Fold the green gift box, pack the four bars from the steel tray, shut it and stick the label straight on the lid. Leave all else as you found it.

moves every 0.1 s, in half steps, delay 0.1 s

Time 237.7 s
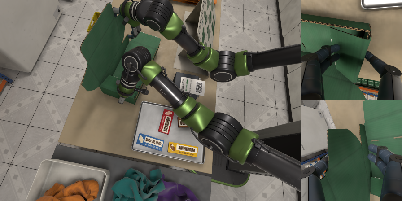C569 R478632384464587534577548459072t500455645i512544646m488544647e584635340 L481661322485596525466519408053t500536646i512466647m488466646e561617269

L503508497497500503500
hold
Lt500499499
L502500499
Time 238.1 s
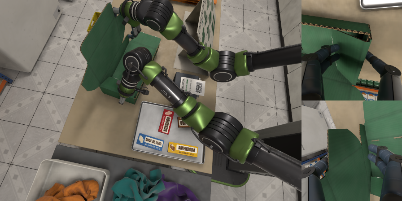C569 R478632384464587534577548459072t500455645i512544646m488544647e584635340 L481663322484596524466517407053t500536646i512465647m488466646e562617270

Li500501499
hold
L502500496m500508500
L499502490t500494499i500505499m500504499
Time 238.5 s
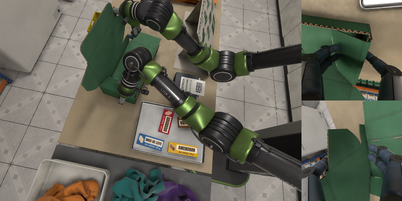C569 R478632384464587534577548459072t500455645i512544646m488544647e584635340 L481663322484596524466517407054t500536645i512465646m488466646e561617270

L497506484
L496508483
L497506484t500496500i500507500m500501501
Lt500497500
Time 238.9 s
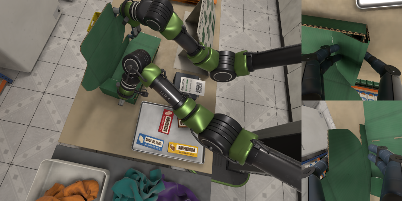C569 R478632384464587534577548459072t500455645i512544646m488544647e584635340 L480664320484596524466517408046t500531644i512465646m488470645e561618269

Lt500497500i500507500m500503500
Lt500496499i500507499
Lt500496500i500507499m500503500
hold
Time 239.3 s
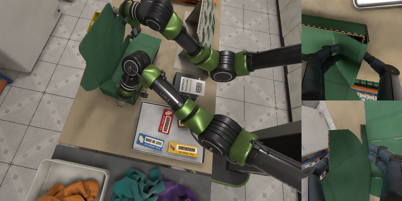C569 R478632384464587534577548459072t500455645i512544646m488544647e584635340 L480664320484596524466517407043t500529644i512468647m488472646e561619268

Li500507499
L502502496t500496499i500507499m500503499
L500504494m500504499
L499504493
